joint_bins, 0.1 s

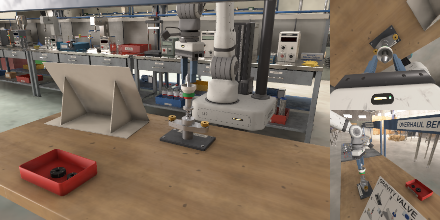R joints -2 3 117 0 60 33, 457 14 237, 0 0 -100, -51 -86 0, 45. Torso joints 505. Base. Camera 1275 421 420, -81 -50 -31, -52 85 -1

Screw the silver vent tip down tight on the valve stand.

128 127 127 128 130 128 196 128 128 128 128
